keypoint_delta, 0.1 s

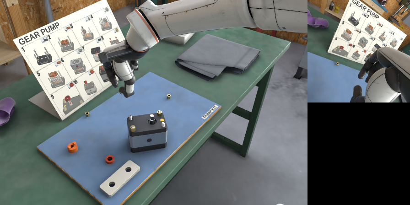R -105 549 712, 0 100 -1, -56 1 83, 9, tips 24 45 154, 25 89 157, 9 62 105, -14 57 94, -31 55 84. Base. Camera 708, 0 64 77, 100 0 0

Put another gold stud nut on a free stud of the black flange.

R473499510494500503506500500t500499500i500500500m500500500r500500499l501501500 B500500500
